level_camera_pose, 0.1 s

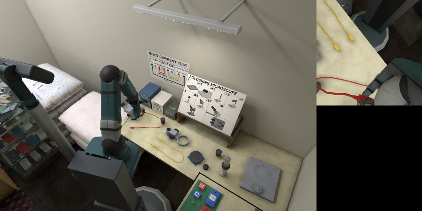R -216 1117 1010, 32 72 61, -39 69 -61, 1, tips 15 35 124, 16 57 126, 7 45 62. Base. Camera 2156, -7 72 69, 100 9 0
R446779503532572561461569439001t500500500i500500500m500500500 B500500500

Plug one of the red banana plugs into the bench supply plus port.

R446780501532573560460568439000t501510497i501491497
